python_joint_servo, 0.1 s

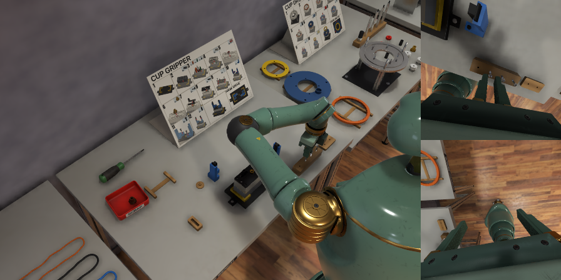R joints 143 84 -113 131 -119 129 -128, 330 -360 233, 0 0 -100, -77 -64 0, 110. L joints 100 19 -100 103 -120 96 94, 437 38 79, 0 0 -100, 63 -77 0, 15. Torso joints 305. Base. Camera -325 598 1184, 62 -17 -76, -26 -97 0
right.servo_j([2.496, 1.465, -1.974, 2.287, -2.074, 2.256, -2.240])
right.gripper.move(0.110)
left.servo_j([1.742, 0.334, -1.745, 1.799, -2.099, 1.683, 1.639])
left.gripper.move(0.015)
torso.move(0.305)
base.move(0.000, 0.000, 0.000)

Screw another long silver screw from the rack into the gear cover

left.servo_j([1.735, 0.337, -1.750, 1.800, -2.105, 1.677, 1.641])
